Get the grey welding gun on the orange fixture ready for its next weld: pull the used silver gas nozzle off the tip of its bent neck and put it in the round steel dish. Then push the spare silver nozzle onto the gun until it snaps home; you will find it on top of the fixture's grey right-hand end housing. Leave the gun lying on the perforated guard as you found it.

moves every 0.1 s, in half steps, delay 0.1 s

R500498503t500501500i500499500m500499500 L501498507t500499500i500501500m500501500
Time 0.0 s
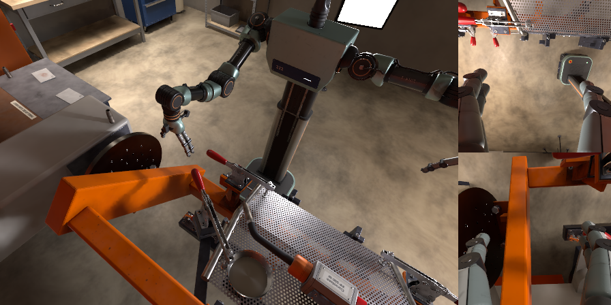C551 R459695416500600500582500443126t500425646i512574647m488574647e501664478 L678647349500600500418500557126t500575645i512426647m488426647e703617420

R509490495496498498500t500509500i500491500m500491500 L491502502497504500500t500491500i500509500m500509500
R521478481490494495500t500512500i500488500m500488500 L477508499493510501500t500488500i500512500m500512500
R534462466483488491500t500511499i500489499m500489499 L461512493486518502500t500489500i500511500m500511500e491554481
R546452452479484486500t500508499i500490499m500490499 L445516485481524503500t500492500i500511500m500511500e491552481
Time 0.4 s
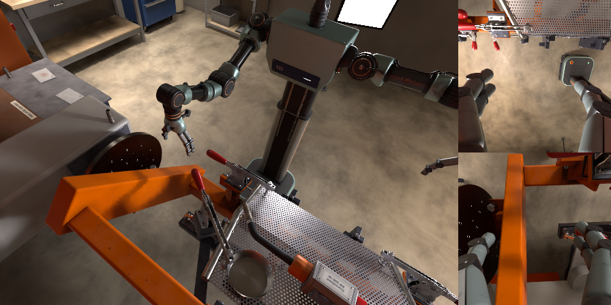C551 R461692413502600496584496445111t500435646i512563647m488563647e502663477 L675648348500600497421502561111t500565646i512436647m488436647e703617419

R556442446478482485500t500506500i500489500m500489500 L434518482480528502500t500494500i500511500m500511500e485550481
R562436443475480485500t500506500i500488500m500488500 L429516481479530501500t500494500i500511500m500511500e476562473
R567432443472480482500t500506500i500488500m500488500 L422512480476532500500t500494500i500511500m500511500e466576466
R572432445472480482500t500507500i500495500m500495500 L419508480474532502500t500493500i500510500m500510500e456574464
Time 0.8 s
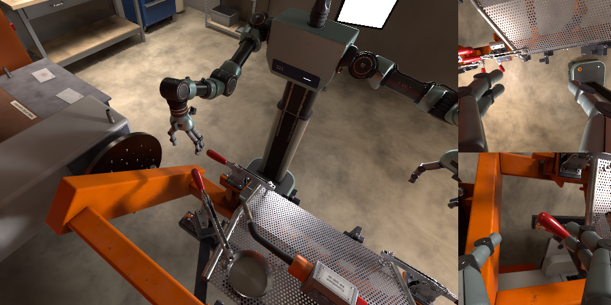C551 R473681400514597481589479459089t500444646i512550647m488550647e504658473 L661652343496598483434511575090t500557646i512449647m488449647e700629415

R572432448472478482500t500508500i500495500m500495500 L414504481474532502500t500492500i500504500m500504500e451570464
R574430448472478482500t500509500i500496500m500496500 L413502482476532500500t500492500i500504500m500504500e442570464
R573430452472480482500t500498500i500498500m500498500 L412500484476532500500i500500499m500500499
R575432455472480482500t500505500i500492500m500492500 L410498485476532500500i500507500m500507500
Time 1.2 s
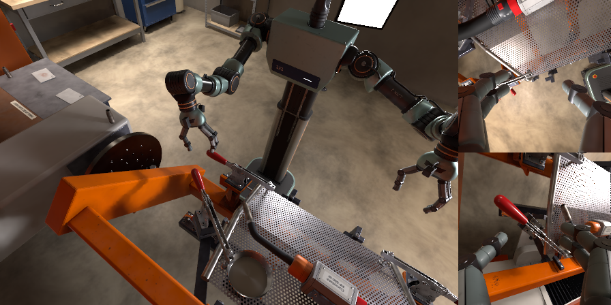C551 R489666388529589466590462478073t500453646i512543647m488543647e506653469 L644653338490594468453524585074t500548646i512456647m488456647e690643408

R574432456474480483500t500502500i500499500m500499500 L410496488477532499500i500501500m500501500
R577432457474478483500t500505500 L404492490477532499500t500497499
R572436461474480483500t500503500i500499500m500499500 L403490492476532498500t500492499i500505499m500505499
R567442466477482483500i500501500m500501500 L401488496476532498500t500498500i500499500m500499500
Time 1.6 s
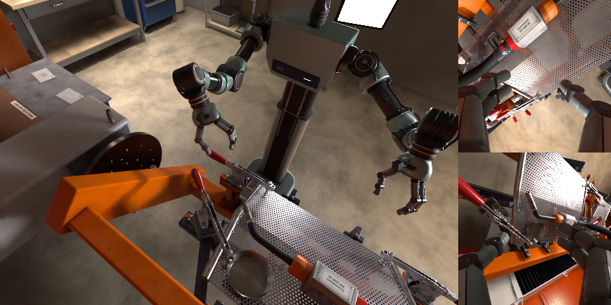C551 R505653378545578456587450500069t500455646i512541647m488541647e509647466 L624652334482588457473538588069t500544646i512459647m488459647e676654402

R561446471478484485500 L398486499478534496500
R553452475481488488500 L398486501476532495500t500502500
R546460479482490489500 L394484505478532493500
R539466483486492491500 L392482510478532493500
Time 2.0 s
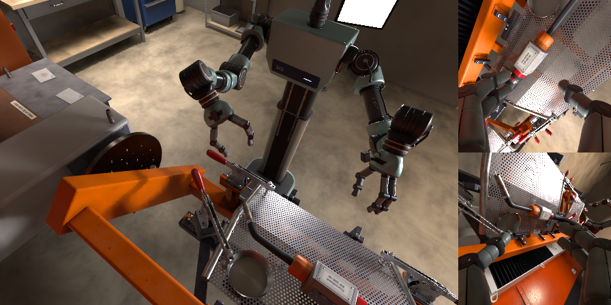C551 R517642370557566451581443516068t500457646i512541647m488541647e512643463 L603650333473581448495553585067t500543646i512458647m488458647e656663399

R529474490488492492500 L395478513479532492500
R521478494490494495500 L395478515478532491500
R514486498494498497500 L397476518478530491500
L409476522481526491500
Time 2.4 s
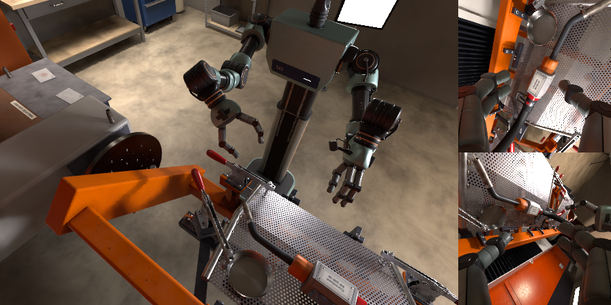C551 R523637367562560449577441524068t500457646i512542647m488542647e514640462 L581646335465575443517564575068t500543645i512458647m488458647e632668400

R503496506499500499500 L420476522483524491500
L430478521486522491500
R501498504 L440478520488518492500
L451482518490514495500
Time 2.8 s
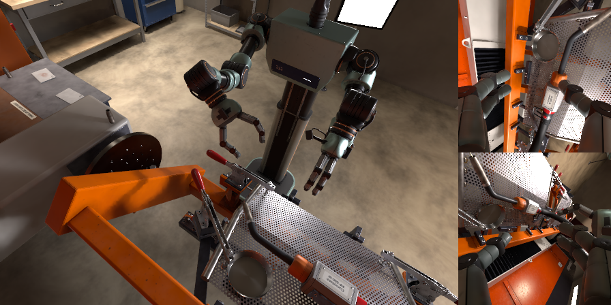C551 R523637367562559449577441525068t500457646i512542647m488542647e515640462 L565641339460571442533570563068t500543645i512458647m488458647e614668405

L463484515493512495500
L473488512493508495500
L484490509
L493496507497502500500
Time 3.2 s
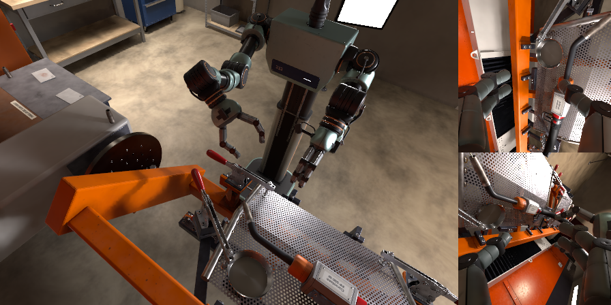C551 R523637367562559449577441525068t500457646i512542647m488542647e515640462 L557639341458569441540572556068t500543645i512458647m488458647e605667408

hold
hold
hold
hold
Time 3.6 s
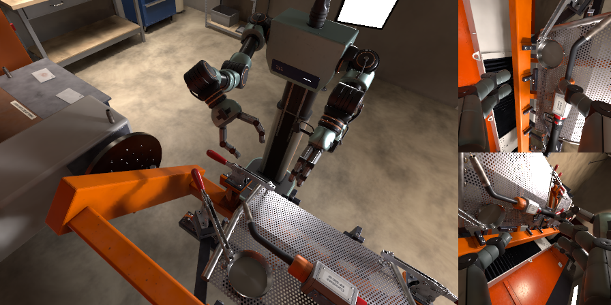C551 R523637367562559449577441525068t500457646i512542647m488542647e515640462 L557638341458569441540573556068t500543645i512458647m488458647e604667409

R500498506
R500498508 L500496506
R502498509
hold
L501496504
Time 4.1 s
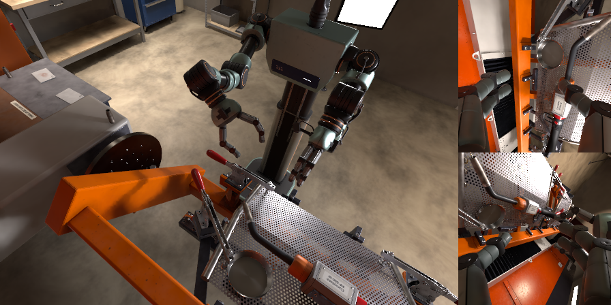C551 R523637367562559449577441525068t500457646i512542647m488542647e515641462 L557638342458569441540573556068t500543645i512458647m488458647e604667409

hold
hold
R500502506 L500502503
R500510506e497504500 L500510503e499510499
R500522506e497516500 L501522504e499522499
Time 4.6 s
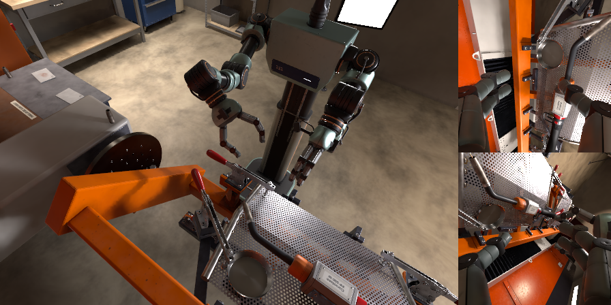C551 R523637367562559449577441525068t500457646i512542647m488542647e515641462 L557638342458569441540573556068t500543645i512458647m488458647e604667409

R500532503e497526500 L501532504e499534499
R500538503e497534500 L501540501e500540500
R501548504e499542501 L501550501e501548501
R501548504e499542501 L500548503e501546501
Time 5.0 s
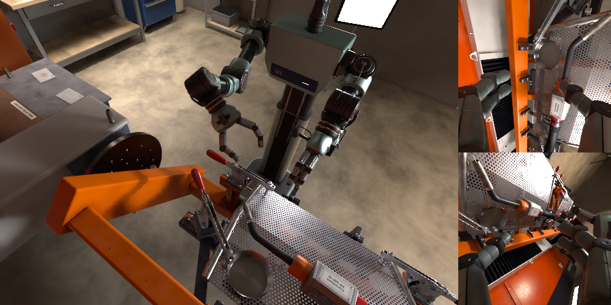C551 R523644368562559449577441525068t500457646i512542647m488542647e515647462 L557645342458569441540573556068t500543645i512458647m488458647e604674409

R501548504e500540500 L501546504e501544501
R501538504e497534500 L501538504e499538499
R501536504e497534500 L501536504e499538499
R501536504e497534500 L500536503e497538497
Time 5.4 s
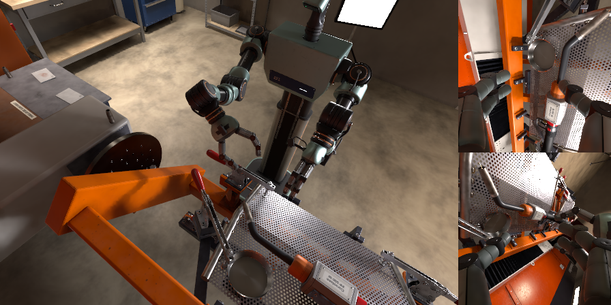C551 R523654367562559449577441525068t500457646i512542647m488542647e515657462 L557655342458569441540573556068t500543645i512458647m488458647e605683409

R501540504e497536500 L500538503e499538499
R501540504e497536500 L500538503e499538499
R501538504e497534500 L500538503e499538499
R501540504e497536500 L500540503e499540499
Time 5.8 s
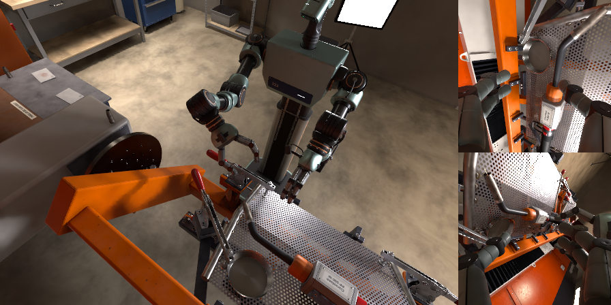C551 R523662368562559449577441525068t500457646i512542647m488542647e515666462 L557663342458569441540573556068t500543645i512458647m488458647e605691409

R501540504e497536500 L501540504e499542499
R501540504e497536500 L501542504e499542499
R501542504e497538500 L500544503e500544500
R501540504e497536500 L500540503e499540499
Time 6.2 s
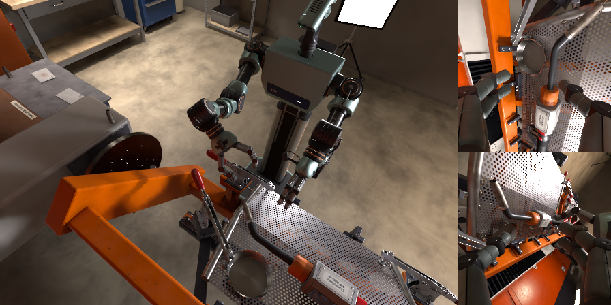C551 R523671368562559449577441525068t500457646i512542647m488542647e515674462 L557672342458569441540573556068t500543645i512458647m488458647e605700409

R501542504e497538500 L500540503e499540499
R501540504e497536500 L500538503e499538499
R501540504e497536500 L500540503e499540499
R501540504e497536500 L501540504e499540499
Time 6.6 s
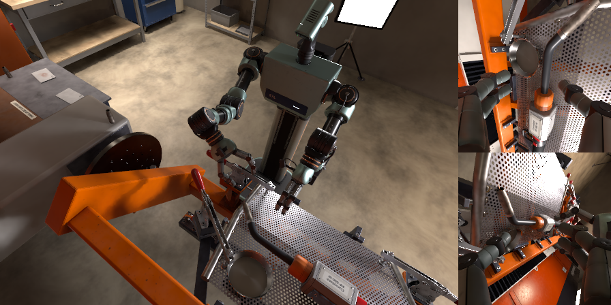C551 R523680368562559449577441525068t500457646i512542647m488542647e515683462 L557681342458569441540573556068t500543645i512458647m488458647e605709409

R500540503e497534500 L501538504e499540499
R500538503e497534500 L500536503e499538499
R501536504e497534500 L500536503e499538499
R501536504e497534500 L500538503e499538499
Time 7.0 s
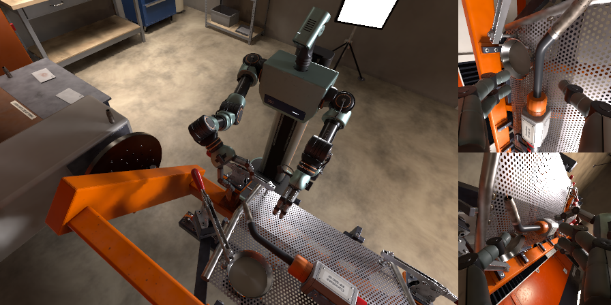C551 R523688367562559449577441525068t500457646i512542647m488542647e515691462 L557689342458569441540573556068t500543645i512458647m488458647e605717409

R501532504e496530498 L503532503e497534497
R501522504e496522498 L501522501e497526494
R501512504 L500510503e496514496
L500502503
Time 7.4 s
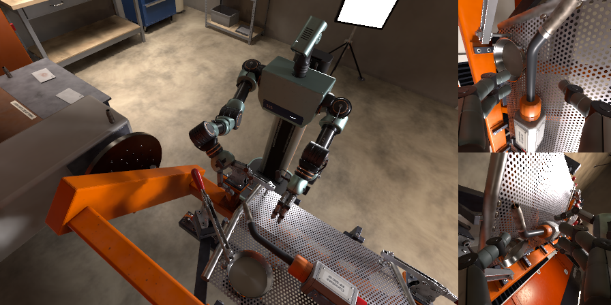C551 R523695368562559449577441525068t500457646i512542647m488542647e515699462 L557696342458569441540573556068t500543645i512458647m488458647e604725409

hold
hold
hold
hold
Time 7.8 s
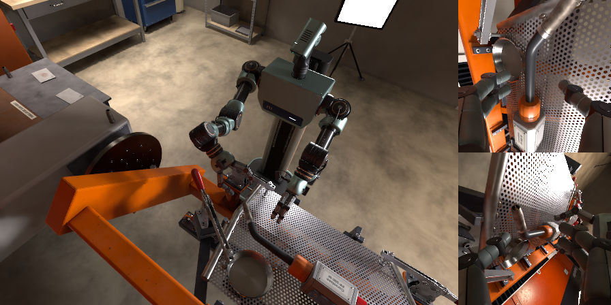C551 R523695368562559449577441525068t500457646i512542647m488542647e515699462 L557697342458569441540573556068t500543645i512458647m488458647e604725409

R505514490501500507500t500505500i500495500m500495500 L495508486504500499500t500495500i500505500m500505500
R509530478499500514500 L487518468507500496500
R514544465499500520500t500505500i500495500m500495500 L481528450509502495500t500495500i500505500m500505500
R516552458501502521500t500505500i500495500m500495500 L477534442510502496500t500495500i500505500m500505500
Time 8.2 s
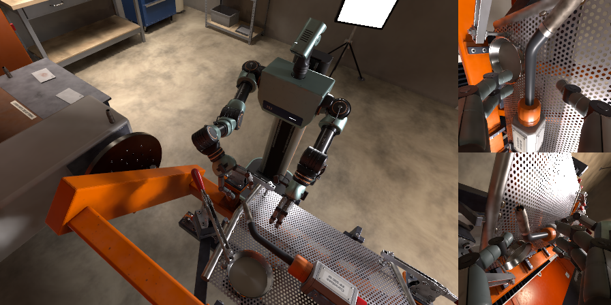C551 R524700364558563449580446525060t500461646i512538647m488538647e516698461 L555699337459571443541570558060t500539645i512462647m488462647e604724407

R520552460501502518500t500505500i500495500m500495500 L477536448509500498500t500495500i500505500m500505500
R521548467499502514500t500505500i500495500m500495500 L479536457t500495500i500505500m500505500
R522538477t500505500i500495500m500495500 L480532469500500500500t500495500i500505500m500505500
R521528481t500505500i500495500m500495500 L483530478t500495500i500505500m500505500
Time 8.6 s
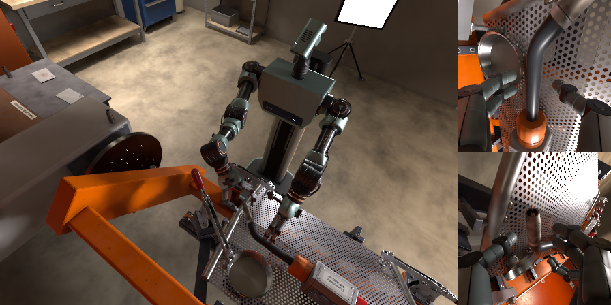C551 R528711356551569449586455524049t500466646i512532647m488532647e520693459 L550708326460575447543566561049t500534645i512467647m488467647e604719405

R516520488t500505500i500495500m500495500 L486522485t500495500i500505500m500505500
R512514495t500506500i500495500m500495500 L492516491t500495500i500505500m500505500
R507506502t500506500i500495500m500495500 Lt500495500i500505500m500505500
Rt500506500i500495500m500495500 L499500501t500495500i500505500m500505500
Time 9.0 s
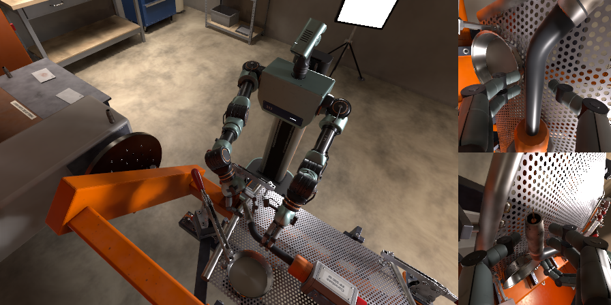C551 R531715352550570449586455524037t500473646i512527647m488527647e522689459 L548712323460575447543566561037t500527645i512473647m488473647e604720405

Rt500506500i500495500m500495500 Lt500495500i500505500m500505500
Rt500506500i500495500m500495500 Lt500495500i500505500m500505500
Rt500506500i500495500m500495500 Lt500495500i500505500m500505500
Rt500506500i500495500m500495500 Lt500495500i500505500m500505500
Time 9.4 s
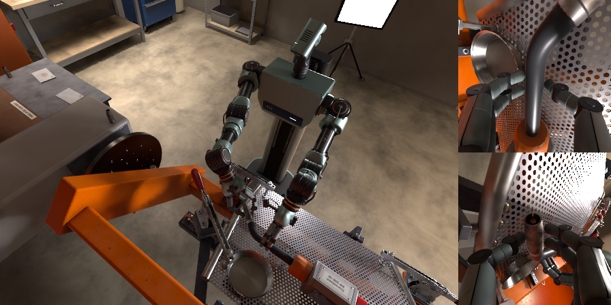C551 R531715352550569448586455524024t500480646i512521647m488521647e522689459 L548712323460575447543566561026t500522645i512479647m488479647e604720405

Rt500500499i500495500m500495500 Lt500501500i500501500m500502500
Rt500499499i500495500m500500499 Lt500490496i500507497m500507497
Rt500504499i500499500m500498499 Lt500480491i500515494m500515494
Rt500514495i500494497m500492497 Lt500473487i500520492m500520492
Rt500523490i500486494m500484494
Rt500528486i500480491m500478491 Li500520492
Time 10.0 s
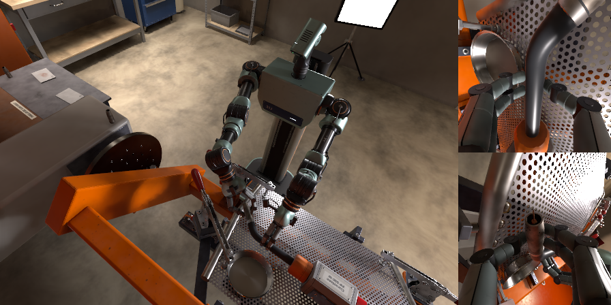C551 R531715352550569448586455524017t500483645i512517647m488519646e522689458 L548712323460575447543566561021t500519645i512481646m488481646e604720405

Rt500526487 Lm500520492
Ri500480491m500479492
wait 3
R501500510
R501500516 L501496501
R499500520 L500496500
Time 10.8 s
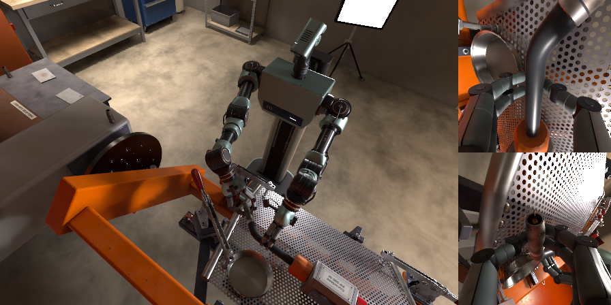C551 R531715352550569448586455524016t500484645i512517646m488518646e522690459 L548712323460575447543566561021t500519645i512481646m488481646e604720405

R496500522
R493500525 L500496497
R493502528503498500500
R493502528 Li500518493m500518493
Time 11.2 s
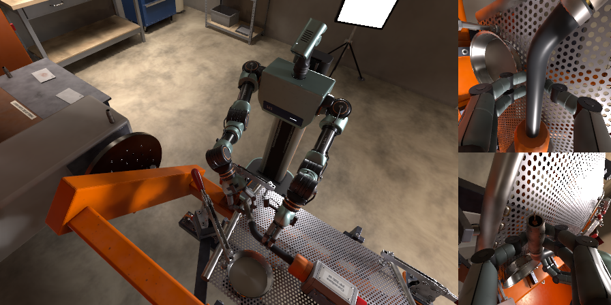C551 R531715355550569448586456524015t500484645i512517646m488516646e523697459 L548712323460575448543566561021t500520645i512482646m488482646e604720405

R495502527503498497500t500524488i500479490m500483493
R495504527
R493504528503498497500
R492504529503498497500 L500494497
